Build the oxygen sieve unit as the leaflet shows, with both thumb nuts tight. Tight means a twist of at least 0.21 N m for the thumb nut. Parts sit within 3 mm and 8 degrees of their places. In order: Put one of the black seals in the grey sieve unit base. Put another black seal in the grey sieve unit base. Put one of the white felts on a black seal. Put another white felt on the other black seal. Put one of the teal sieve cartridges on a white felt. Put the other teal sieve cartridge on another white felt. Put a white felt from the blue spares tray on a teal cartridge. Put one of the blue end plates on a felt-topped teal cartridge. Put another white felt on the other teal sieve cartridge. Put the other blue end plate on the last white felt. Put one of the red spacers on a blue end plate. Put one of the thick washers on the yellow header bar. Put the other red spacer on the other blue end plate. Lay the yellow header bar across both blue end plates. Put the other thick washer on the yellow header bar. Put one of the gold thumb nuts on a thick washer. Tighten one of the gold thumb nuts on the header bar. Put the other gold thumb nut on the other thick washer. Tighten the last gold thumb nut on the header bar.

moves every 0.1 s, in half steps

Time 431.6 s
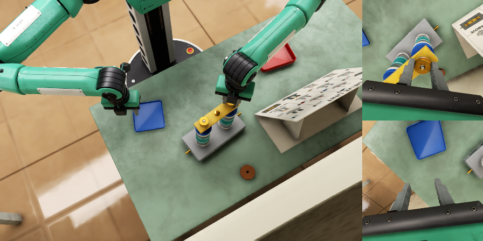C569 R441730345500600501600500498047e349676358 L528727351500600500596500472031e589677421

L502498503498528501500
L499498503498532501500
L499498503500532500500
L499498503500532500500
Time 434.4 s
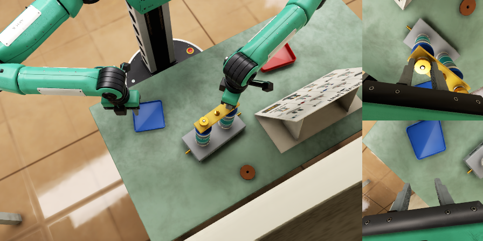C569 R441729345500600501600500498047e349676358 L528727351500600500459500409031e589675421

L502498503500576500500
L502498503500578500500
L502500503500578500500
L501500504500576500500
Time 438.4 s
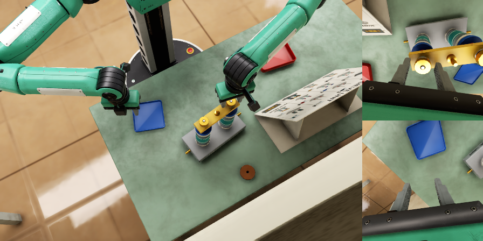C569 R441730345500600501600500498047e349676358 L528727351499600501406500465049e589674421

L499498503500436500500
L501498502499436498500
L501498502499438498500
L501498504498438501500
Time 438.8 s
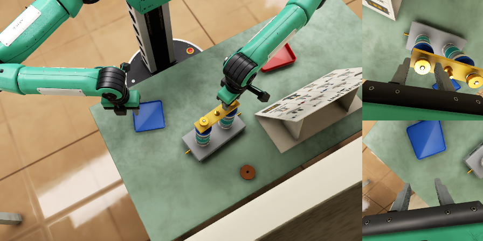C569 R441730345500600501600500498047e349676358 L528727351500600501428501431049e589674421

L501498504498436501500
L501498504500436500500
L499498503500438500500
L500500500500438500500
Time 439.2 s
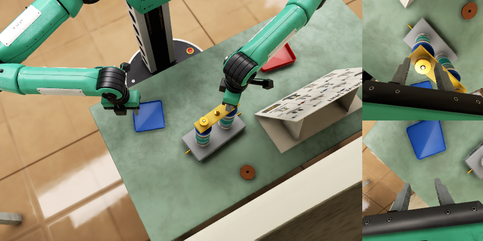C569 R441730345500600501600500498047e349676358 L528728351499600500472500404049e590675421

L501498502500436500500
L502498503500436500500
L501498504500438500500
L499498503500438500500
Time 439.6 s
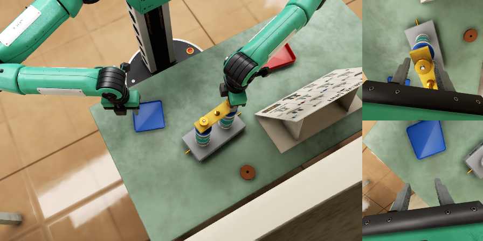C569 R441729345500600501600500498047e349676358 L528728351499600500518501402049e590676421

L499498503500438500500
L501498502500436500500
L501498502499436498500
L501498502499438498500
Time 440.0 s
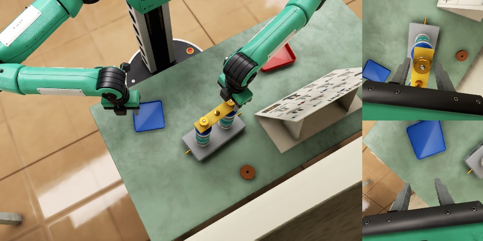C569 R441730345500600501600500498047e349676358 L528727350500600500561500420049e589676421

L501498504498438501500
L501498504498436501500
L501498504500436500500
L499500503500438500500
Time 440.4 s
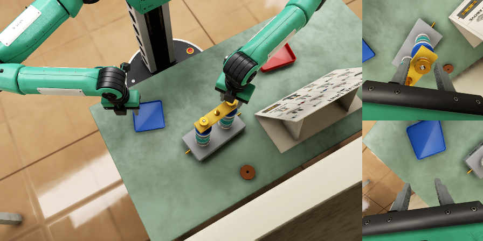C569 R441729345500600501600500498047e349676358 L528727351500600499590500456049e590677421

L499500503500448500500
L501498502500470500500
hold
hold
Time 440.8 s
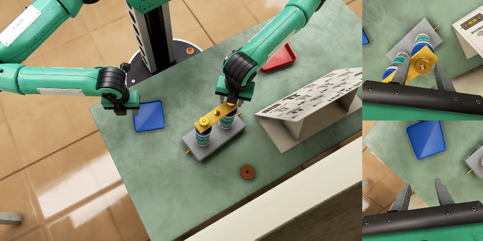C569 R441730345500600501600500498047e349676358 L528728350500600499597500474049e589678421

hold
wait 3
L501498504500500500494
hold
L501498502500500500494
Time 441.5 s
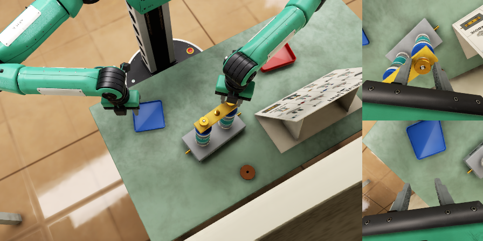C569 R441730345500600501600500498047e349676358 L528728351500600500596500474042e589678421

L501498502500500500494
hold
L501498504500500500494
hold
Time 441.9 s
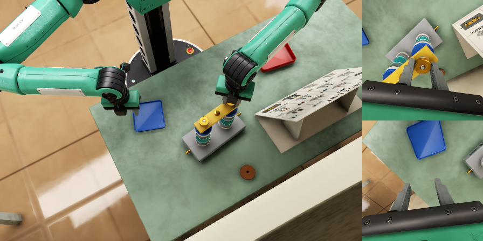C569 R441730345500600501600500498047e349676358 L528728350500600500596500474032e589678421

L499498503500500500494
hold
hold
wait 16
L501498504500512500500
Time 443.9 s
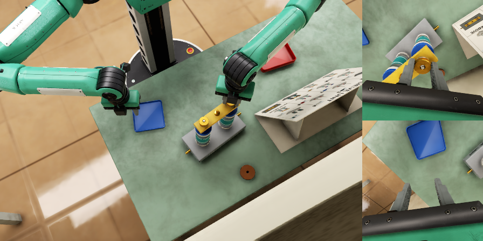C569 R441730345500600501600500498047e349676358 L528728350500600500597500474031e589678421

L501498504498544501500
L499498503498570501500
L501498502500580500500
L502498503500582500500
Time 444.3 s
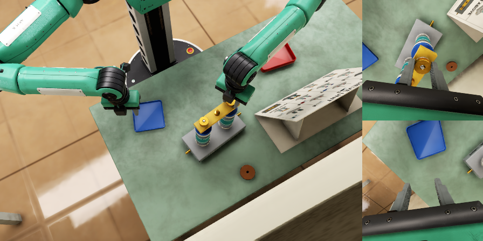C569 R441730345500600501600500498047e349676358 L528728350499600500577500437032e589677421

L502498503500582500500
L502498503500574500500
L499498503500554500500
L499498503498536501504
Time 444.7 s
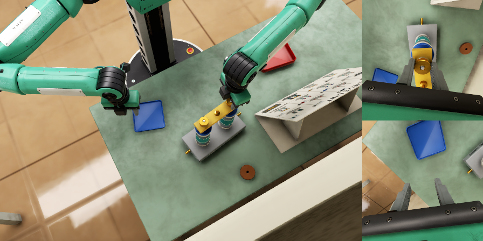C569 R441730345500600501600500498047e349676358 L528728351500600500536500407032e590676421

L499498503498528501500
L502498503500528500500
L502498503500528500504
L499498503500528500500
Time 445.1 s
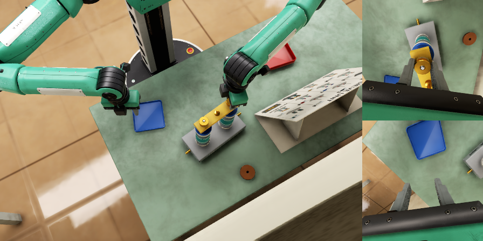C569 R441729345500600501600500498047e349676358 L528728351499600500517500401032e590676421

L499500503500528500500
L501500504500528500500
L502498503500536500500
L502498503500556500500
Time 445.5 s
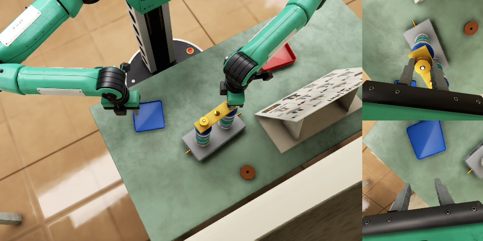C569 R441730345500600501600500498047e349676358 L528728351499600500494500400031e590676421

L499498503500572500504
L499498503500580500500
L501498504500582500504
L502498503500582500500
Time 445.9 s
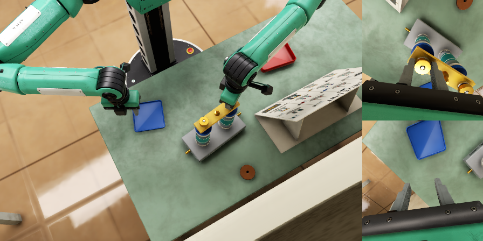C569 R441730345500600501600500498047e349676358 L528728351499600500442500418031e590675421

L502498503500582500504
L501498504500582500500
L501498504500582500504
L501498502500476500500
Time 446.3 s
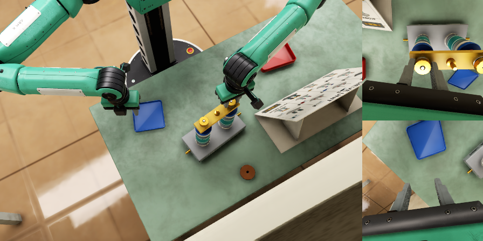C569 R441730345500600501600500498047e349676358 L528728351500600501409500458031e590674421

L501498502
L501498502500470500504
hold
hold
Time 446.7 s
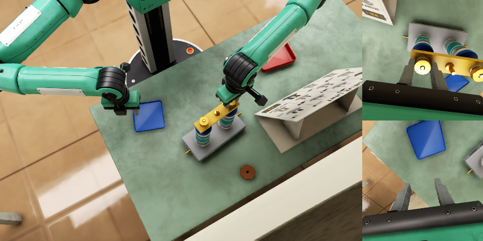C569 R441729345500600501600500498047e349676358 L528728351500600501418500443031e589674421

L501498502500500500518
hold
hold
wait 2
L501498504
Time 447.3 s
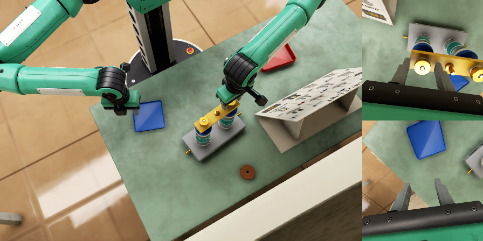C569 R441730345500600501600500498047e349676358 L528728351500600501418500443049e589674421

hold
hold
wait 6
L499498503500490500500
L499498503500466500500
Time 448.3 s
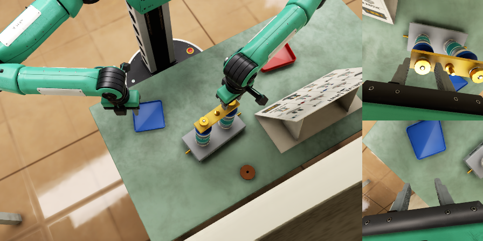C569 R441730345500600501600500498047e349676358 L528728351500600501421500438049e589674421

L499498503500446500500
L499498503500438500500
L499498503500438500500
L502498503500438500500
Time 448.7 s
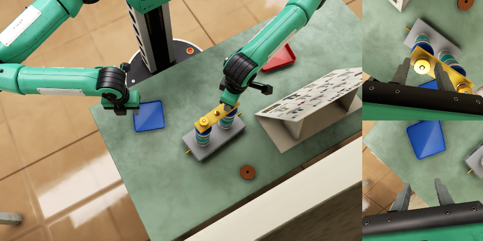C569 R441730345500600501600500498047e349676358 L528728351499600501451501413049e589675421

L502498503499446498500
L499498503499470498500
L499498503
L501498502498500501500
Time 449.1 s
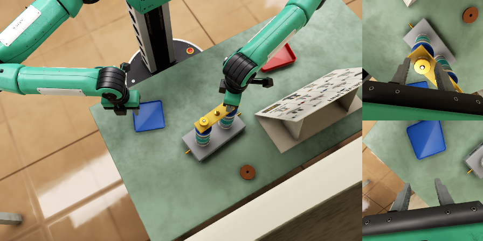C569 R441730345500600501600500498047e349676358 L528728351500600501474501403049e589675421

hold
hold
hold
hold
L499498503500500500460
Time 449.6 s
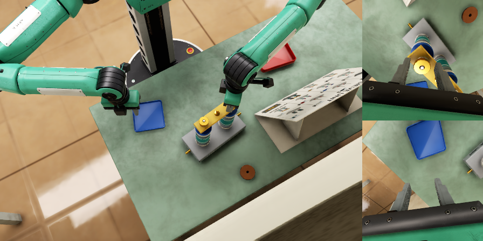C569 R441730345500600501600500498047e349676358 L528728350499600500474500404049e590675421

L501498504500500500460
L501498504500500500460
hold
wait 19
L501498502500504500500
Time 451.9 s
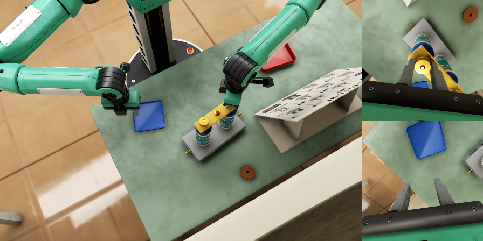C569 R441729345500600501600500498047e349676358 L528728351499600500473500404031e590675421

L501498502500512500500
L501498502500518500500
L501498504500522500500
L501498504500524500500
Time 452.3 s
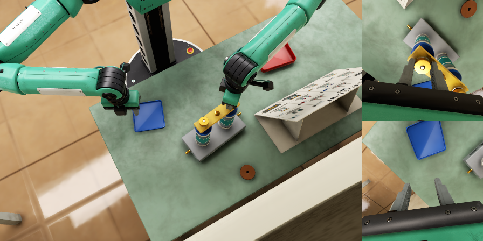C569 R441730345500600501600500498047e349676358 L528728351499600501463500407031e589675421

L501498504500522500500
L501498504500522500500
L501498504500522500500
L501498504500524500500
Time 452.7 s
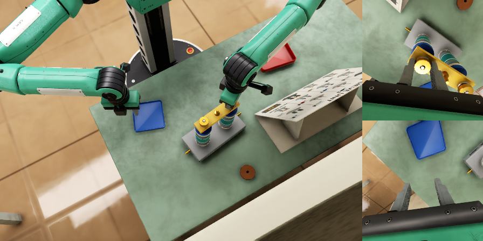C569 R441730345500600501600500498047e349676358 L528728351500600501447500415031e590675421

L501498502500522500500
L501498502500516500500
L501498502500510500500
L501498502500510500500
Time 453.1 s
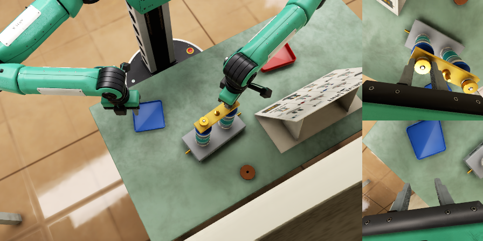C569 R441729345500600501600500498047e349676358 L528728351500600501440501420031e589675421

L499498503500510500500
L501498504498508501500
L501498502500498500500
hold
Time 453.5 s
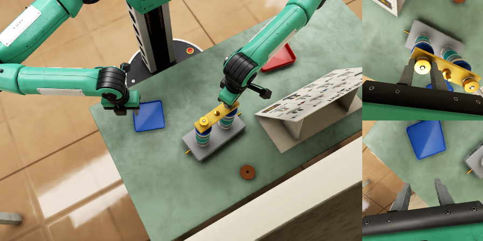C569 R441729345500600501600500498047e349676358 L528728351500600501438501422031e589675421

hold
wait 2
L499498503500500500518
hold
hold
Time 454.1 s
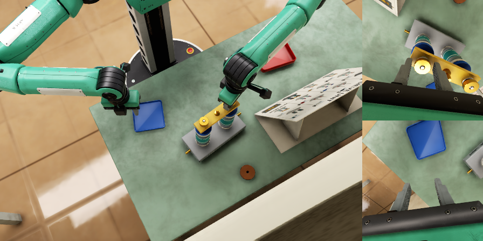C569 R441730345500600501600500498047e349676358 L528728351500600501438501422049e589675421

hold
L502498503
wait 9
L499490503
L499478503
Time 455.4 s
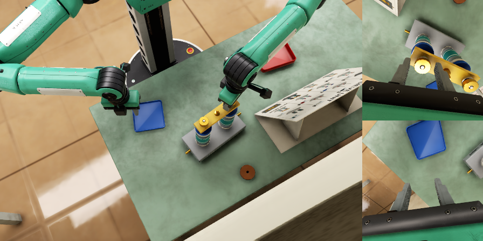C569 R441730345500600501600500498047e349676358 L528726351500600501438501422049e589674421

L499464503
L501454504
L505444511
L509442520
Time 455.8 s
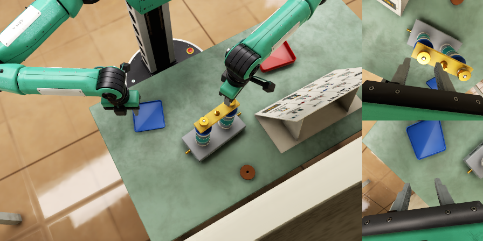C569 R441730345500600501600500498047e349676358 L529716352500600501438501422049e590670421

L517460539
L523480559
L527492569
L528496573
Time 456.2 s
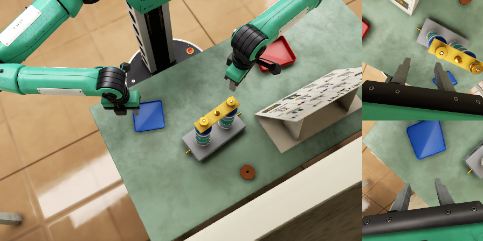C569 R441729345500600501600500498047e349676358 L533712363500600501438500422049e597667428

L525498577
L525498577
L528498577
L531500578
